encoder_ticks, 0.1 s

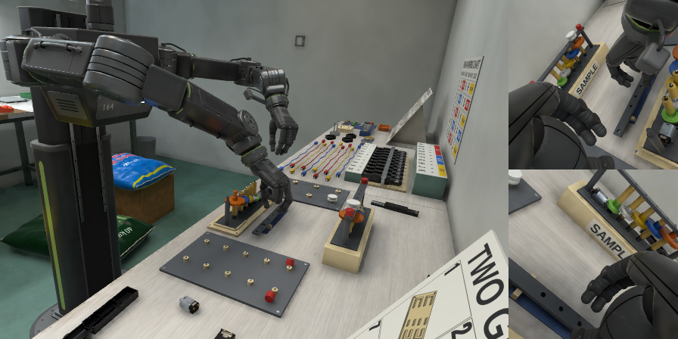R joints 93 13 -116 88 -128 61 -86, 577 4 39, 0 0 -100, 100 0 0, 24, tips 13 21 105, 20 58 105, 6 58 105, -8 33 55, -18 33 50. L joints 83 57 -86 112 76 -53 28, 517 148 137, -8 -12 -99, -84 54 0, 18, tips 13 -24 104, 20 -55 106, 5 -55 105, -8 -34 55, -18 -33 50. Torso joints 658. Base. Camera 829 -677 377, -39 86 -33, 90 43 6
3102,2196,728,3053,589,2738,1069,24,13,21,105,20,58,105,6,58,105,-8,33,55,-18,33,50,2990,2695,1069,3320,2918,1448,2364,18,13,-24,104,20,-55,106,5,-55,105,-8,-34,55,-18,-33,50,658,0,0,2048

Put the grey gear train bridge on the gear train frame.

3092,2193,723,3046,579,2733,1074,24,13,22,105,20,57,105,6,57,105,-8,33,55,-18,33,50,2990,2695,1069,3320,2918,1448,2364,18,13,-24,104,20,-55,106,5,-55,105,-8,-34,55,-18,-33,50,658,0,0,2048
